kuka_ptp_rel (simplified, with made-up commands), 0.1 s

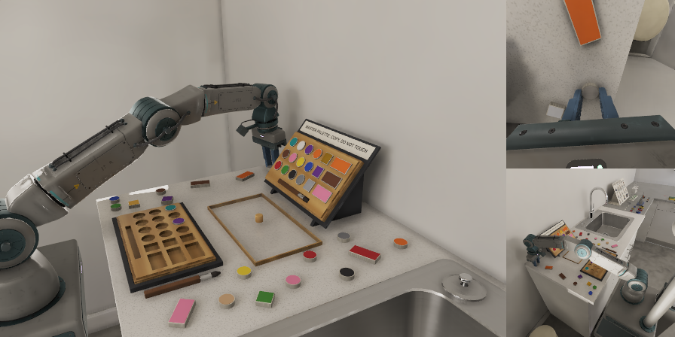R joints -11 59 14 37 -13 77 8, 761 193 16, 13 3 -99, -20 98 0, 27. Torso joints 430. Base. Camera 248 -816 447, 38 85 -36, 91 -42 -4

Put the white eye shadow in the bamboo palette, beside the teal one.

PTP_REL {A1 0.25, A2 -1.11, A3 0.05, A4 1.36, A5 0.10, A6 -0.24, A7 0.05}
GRIP(24.6)
